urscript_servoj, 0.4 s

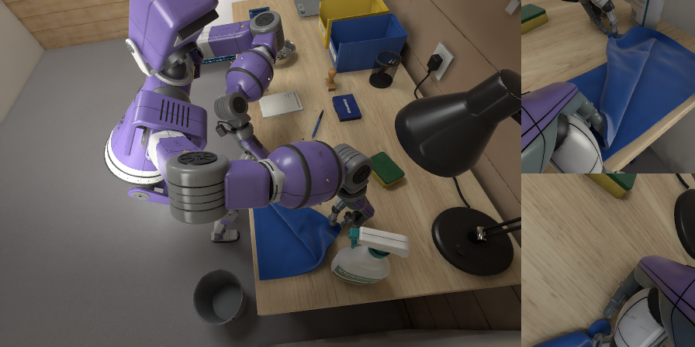R joints -3 128 19 96 -78 61 -162, 495 -412 23, -43 -27 -86, 90 -2 -44, 10, tips 15 29 123, 16 65 124, 6 43 72, -10 41 65. L joints 131 -6 -92 117 64 -67 124, 275 -251 25, -38 -39 -84, -91 33 26, 28, tips 15 -17 124, 15 -76 126, 7 -43 75, -10 -40 66. Torso joints 330. Camera 329 -630 672, -3 53 -85, 99 -10 -10
servoj([-0.0477, 2.2365, 0.3311, 1.6749, -1.3582, 1.0662, -2.8191]) # right
rq_move(227) # right
set_thumb([0.015, 0.029, 0.123]) # right
set_index([0.016, 0.065, 0.124]) # right
set_middle([0.006, 0.043, 0.072]) # right
set_ring([-0.010, 0.041, 0.065]) # right
servoj([2.2889, -0.1078, -1.6088, 2.0409, 1.1217, -1.1686, 2.1728]) # left
rq_move(181) # left
set_thumb([0.015, -0.017, 0.124]) # left
set_index([0.015, -0.076, 0.126]) # left
set_middle([0.007, -0.043, 0.075]) # left
set_ring([-0.010, -0.040, 0.066]) # left
set_torso([0.330])

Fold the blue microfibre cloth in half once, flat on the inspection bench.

servoj([-0.2430, 2.3148, 0.4709, 1.4407, -1.2066, 1.2759, -2.9982]) # right
rq_move(226) # right
set_thumb([0.015, 0.030, 0.124]) # right
set_index([0.015, 0.064, 0.125]) # right
set_middle([0.007, 0.043, 0.073]) # right
set_ring([-0.010, 0.041, 0.066]) # right
rq_move(179) # left
set_index([0.014, -0.078, 0.125]) # left
set_ring([-0.010, -0.041, 0.066]) # left
